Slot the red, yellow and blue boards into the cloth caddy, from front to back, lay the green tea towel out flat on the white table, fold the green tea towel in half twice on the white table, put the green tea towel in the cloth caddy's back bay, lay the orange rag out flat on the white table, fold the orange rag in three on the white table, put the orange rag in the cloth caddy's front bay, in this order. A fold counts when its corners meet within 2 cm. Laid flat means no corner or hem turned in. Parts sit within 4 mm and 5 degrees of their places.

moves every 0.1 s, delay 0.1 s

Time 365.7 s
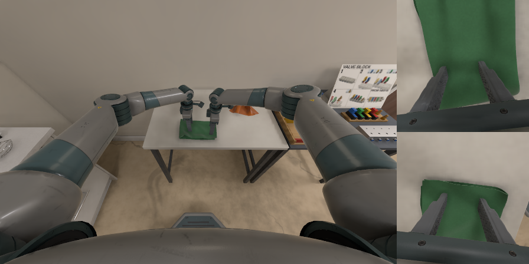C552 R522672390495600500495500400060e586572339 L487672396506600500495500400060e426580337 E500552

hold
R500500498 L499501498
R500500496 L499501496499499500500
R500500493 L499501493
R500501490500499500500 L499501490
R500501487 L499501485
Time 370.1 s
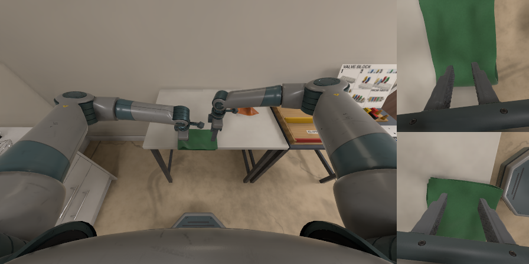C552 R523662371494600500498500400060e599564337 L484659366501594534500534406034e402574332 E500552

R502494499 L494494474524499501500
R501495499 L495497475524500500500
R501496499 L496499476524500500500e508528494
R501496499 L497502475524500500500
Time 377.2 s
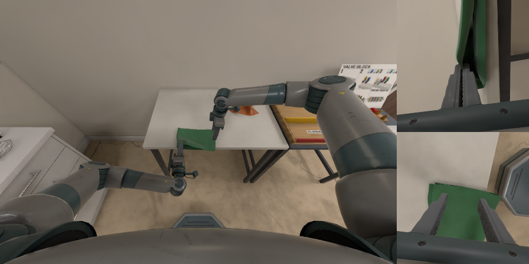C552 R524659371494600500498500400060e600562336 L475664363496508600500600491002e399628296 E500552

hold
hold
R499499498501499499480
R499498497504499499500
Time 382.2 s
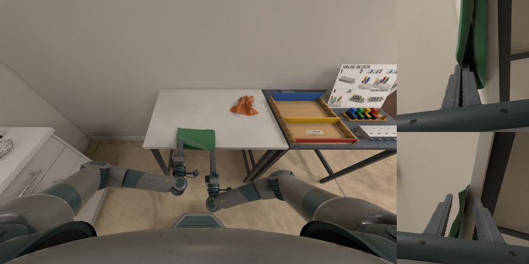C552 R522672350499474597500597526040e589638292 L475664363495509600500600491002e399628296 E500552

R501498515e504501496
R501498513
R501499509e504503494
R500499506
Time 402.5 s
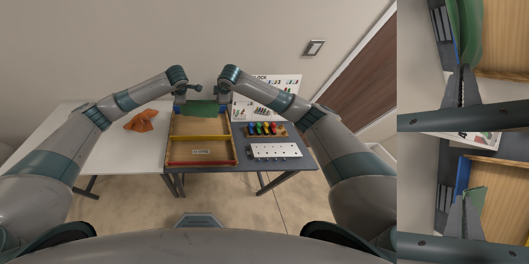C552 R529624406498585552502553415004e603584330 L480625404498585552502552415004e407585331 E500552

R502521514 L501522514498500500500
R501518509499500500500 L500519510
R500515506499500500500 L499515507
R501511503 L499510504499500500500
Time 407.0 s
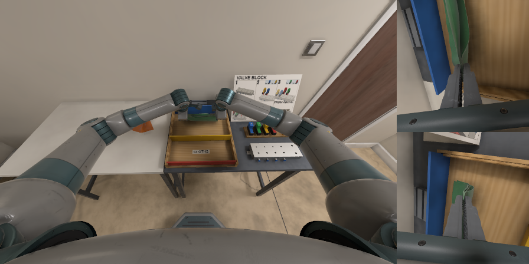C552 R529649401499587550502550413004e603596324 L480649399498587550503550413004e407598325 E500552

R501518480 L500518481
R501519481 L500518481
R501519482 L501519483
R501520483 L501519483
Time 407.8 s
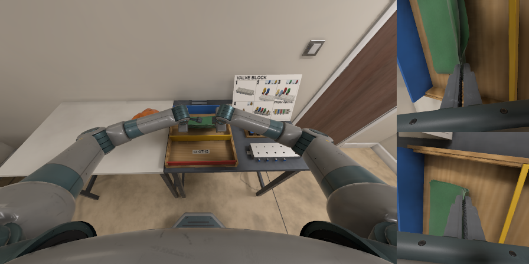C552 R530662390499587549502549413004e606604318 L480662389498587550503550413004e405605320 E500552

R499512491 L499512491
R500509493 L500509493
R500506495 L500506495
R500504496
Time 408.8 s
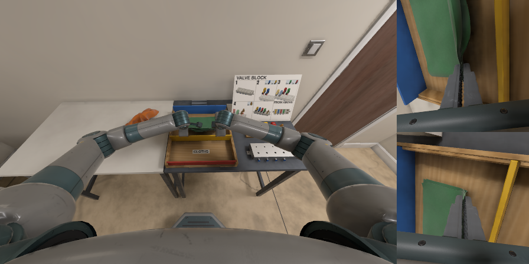C552 R530666387499586550502550414004e607607316 L481665387498586551502551414004e404608318 E500552

R500499497 L500503496
R501495495500499500500 L500500494
R501491493 L500494493
R502488491 L500490490
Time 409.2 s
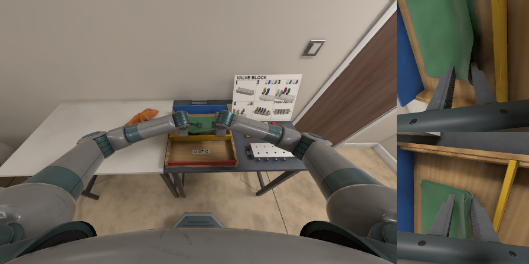C552 R530666386499587550502550413030e607607316 L481666386499587550503550413029e404608317 E500552

R501485491 L499487489499500500500
R501481491 L499482489
R500478490 L499479490
R500475491498500500500 L499476490499500500500
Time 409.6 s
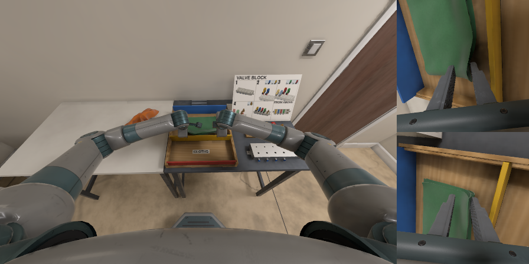C552 R530662384499587550503550413030e609606316 L480663383499587549503549413029e403607318 E500552

R500473492497500500500 L499474491498500500500
R500472494496500500500 L498473491496500500500
R500471494495500500500 L497472492495500500500
R500472494495500499500 L496471492494500500500
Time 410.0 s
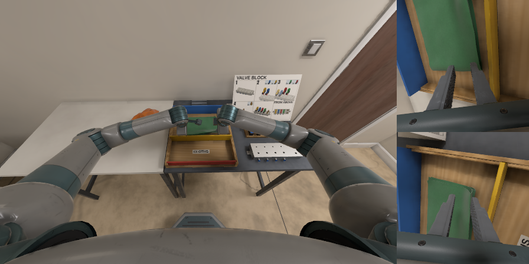C552 R530654382499588548503548412030e610602318 L480655380499588547503547412029e401605319 E500552

R499473493494500499500 L495471493494500500500
R499473493495500500500 L494472494495500500500
R499473493495500500500 L494473495495500500500
R500475493496500500500 L495476495495500500500
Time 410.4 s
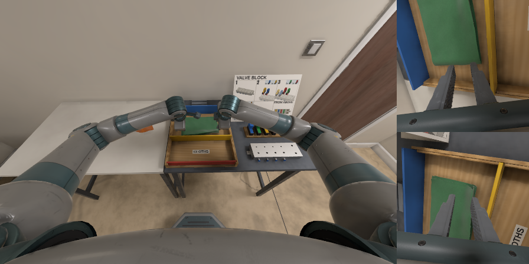C552 R530646380499590543503543410030e609598321 L479646378499591542503542409029e401600321 E500552

R499478495496500500500 L496478496
R500483496 L497482496497500500500
R500486497497500500500 L497485497
R500490498 L498489498498500500500
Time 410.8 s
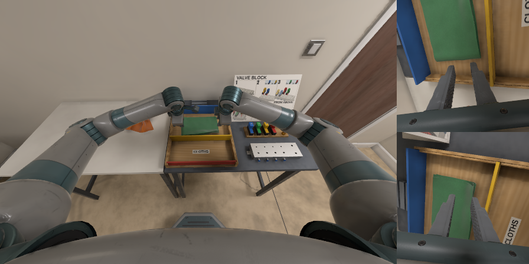C552 R530639378499592539503539408030e609594323 L477639377500592538503538408029e400596323 E500552

R500492498 L499492499
hold
R500497499
hold
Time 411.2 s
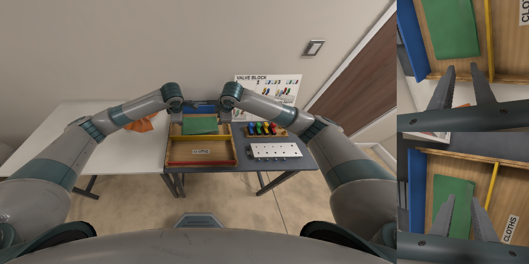C552 R530636378499593537503537407030e608592324 L477637377500593536503536407029e400594324 E500552

hold
B500502500
B500509500
B500519501
R497499499500500499500 B501530501
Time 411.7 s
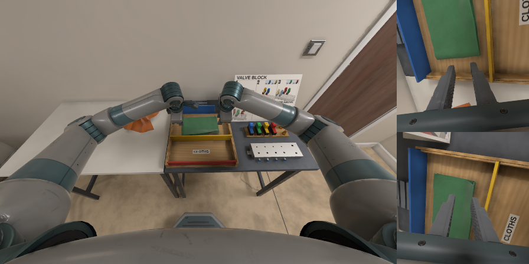C552 R530636378498593537503537407030e607592324 L477637377499593536503536407029e399594324 E500552

B501539501
B501547501
B500553502
B500559502
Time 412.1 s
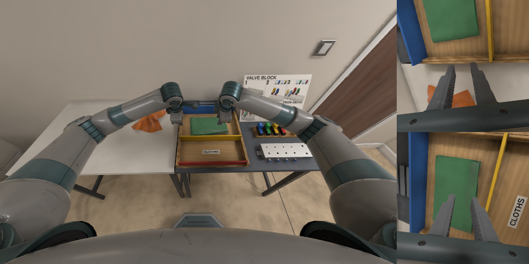C552 R530636378499593537503537407030e607592324 L476637377499593536503536407029e399594324 E500552

B501563502
B501566502
R498499499 B501568503
B501568502
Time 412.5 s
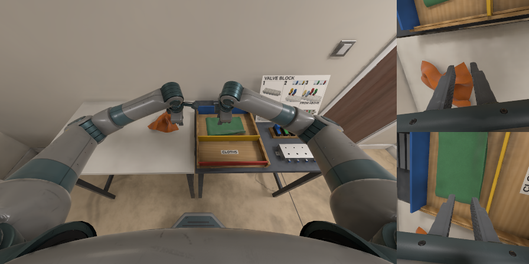C552 R530636378499593537503537407030e608592324 L477637377499593536503536407029e400594324 E500552

B501565502
B501561502
B501557502
B501551502
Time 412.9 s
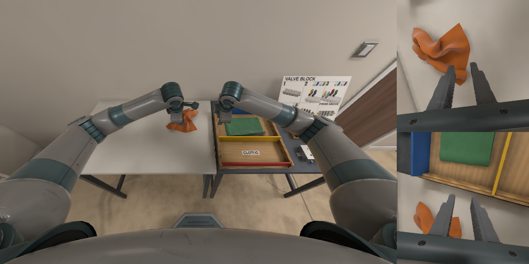C552 R531636378499593537503537407030e609592324 L477637377500593536503536407029e401594324 E500552

B500543502
B500534501
B500525501
B501516500
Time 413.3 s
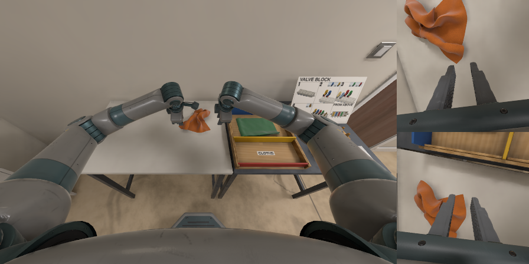C552 R531636378500593537503537407030e610592324 L478637377500593536503536407029e401594324 E500552

hold
hold
hold
hold
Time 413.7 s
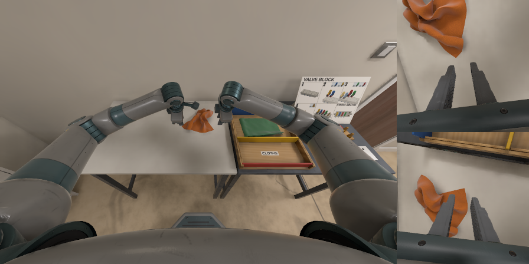C552 R531636378499593537503537407030e609592324 L477637377500593536503536407029e401594324 E500552

L498499498
hold
hold
hold
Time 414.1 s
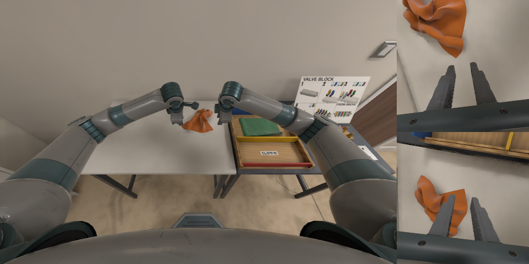C552 R530636378499593537503537407030e608592324 L477637377500593536503536407029e400594324 E500552

R500499499500500500523 L500499499500500500524
R499501501499499500500 L500501501499501500500
R497504503498498500500 L500503504498503501500
R494509507495495499500 L501508511495506501500
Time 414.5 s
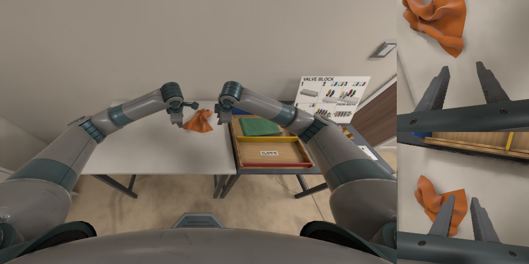C552 R530636378499593537503537407030e608592324 L477637377500593536503536407053e400594324 E500552

R492514511493493498500 L502512517493510502500
R490518517490491498500 L503517523490513502500
R488521521488489498500 L504520527489516502500
R486523522487488498500 L506522529488517503500
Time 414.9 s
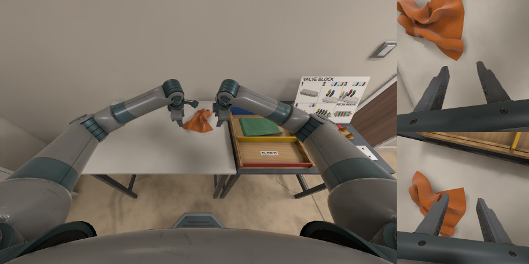C552 R528640382499595530510530405053e604592326 L477641382501596529493529405053e402593326 E500552

R485523522487487498500 L507523529488517503500
R485523522487487498500 L507522530488518503500
R485522521488487498500 L505521531488517503500
R486520520489488498500 L504519529489516502500
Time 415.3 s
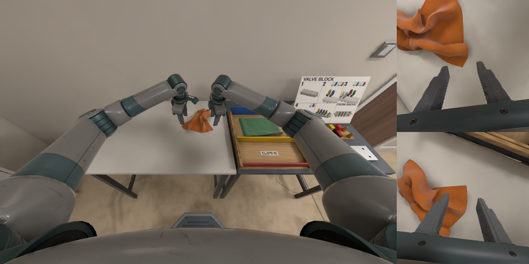C552 R524648389498599515524515404053e594590331 L479648391502599515475515404053e410590330 E500552

R488517518490490498500 L502517525490514502500
R492512514492492498500 L501513518493511502500
R494508509495494499500 L501509512495508501500
hold
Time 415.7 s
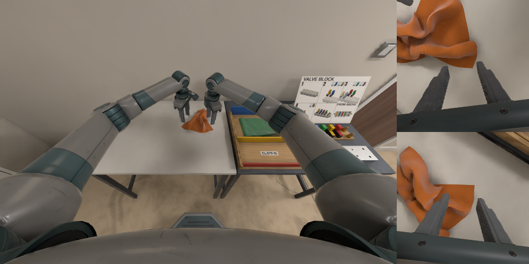C552 R520654395499600502535502406053e582588335 L480654399501600502459502409053e423587334 E500552

hold
hold
hold
hold
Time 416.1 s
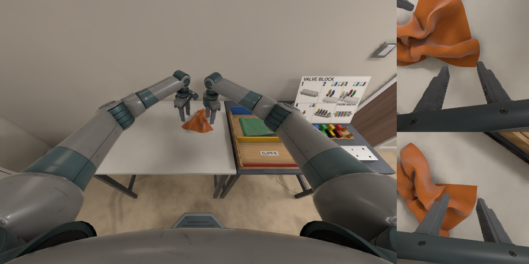C552 R519655396500600500538500408053e579588335 L480656401501600500456500410053e426586335 E500552

R500501500 L500500500500501500500
R500502500 L500502500
R500505500 L500504500500503500500
R500507499 L500506499500504501500
R500510499500500499500 L499510499500506501500
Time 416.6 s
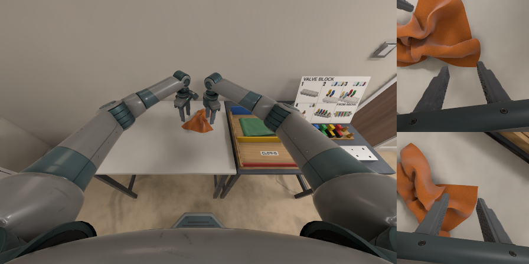C552 R519656397500600500538500408053e579588335 L480656402501600500454500411053e426586335 E500552

R499513499500499499500 L499513499501507500500
R499517500 L499517500501509500500
R500520501500499500500 L499520501501510500500
R500522500500499500500 L499522502500511500500
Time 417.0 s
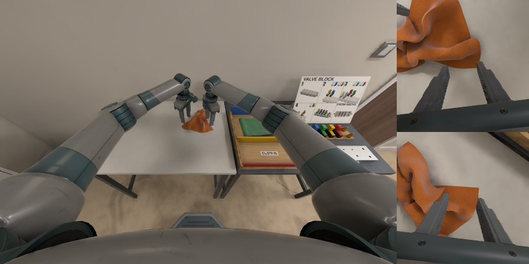C552 R518660397500600500539500408053e577590335 L480660402500600500448500415053e427588335 E500552

R499522500 L498522501500510500500
R499520499 L499520500500508500500
R499518499 L498517499
R500515499 L499514499
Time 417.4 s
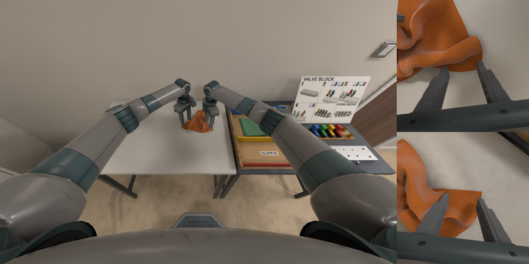C552 R518667397500600500540499408053e575593334 L480668403500600500439500421053e429590334 E500552

R500511500 L499511499
R500507499 L499508498
R499504499 L499505498
R499502499 L499503498
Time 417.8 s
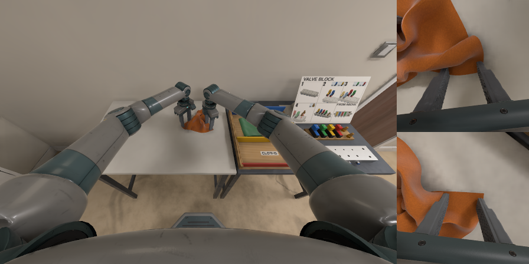C552 R518672398500600500540499408053e574595333 L479672403500600500437500422053e431592334 E500552

hold
hold
hold
R500499499500500500497 L499501499500500500497
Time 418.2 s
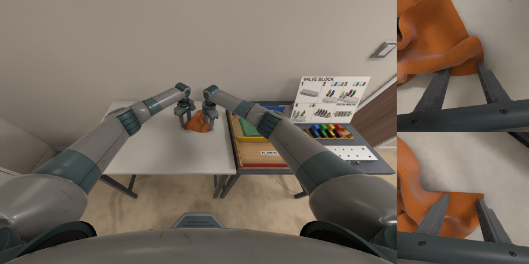C552 R518673398500600500540500408053e573595333 L479673403500600500437500422053e430592334 E500552

hold
R500499499500500500497 L500501499500500500497
hold
R500499499500500500497 L500501498500499500497
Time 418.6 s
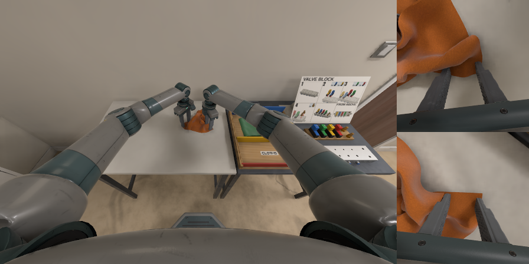C552 R518673398500600500540500408047e573595333 L479673403500600500437500422048e431592334 E500552

hold
R500499499500500500497 L499501498500500500497
hold
R500500499500500500497 L500501498500500500497
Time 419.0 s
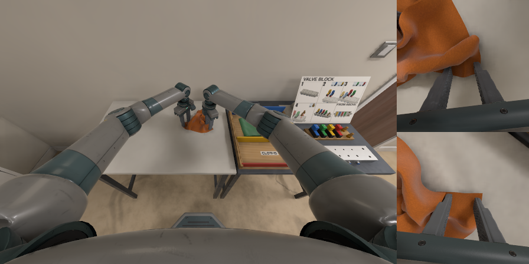C552 R518672398500600500540500408041e573595333 L479673403500600500438500422042e431592334 E500552

hold
R500499498500500500497 L500501498500500501497
hold
R500499499500500500497 L500501498500500500497
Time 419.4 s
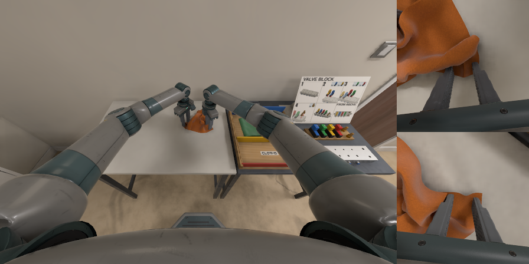C552 R518673398500600500540500408035e573595333 L479673403500600500437500422036e431592334 E500552

hold
R500499499500500500497 L499501498500500500497
hold
R500500499500500500497 L500501498500500500497
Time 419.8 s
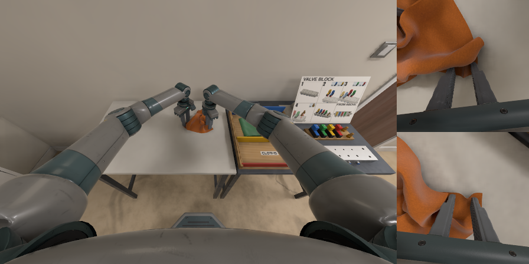C552 R518672398500600500540500408030e573595333 L479673403500600500437500422030e431592334 E500552

hold
R500499499500500500497 L500501498500500500497
hold
R500499499500500500497 L500501499500500500497
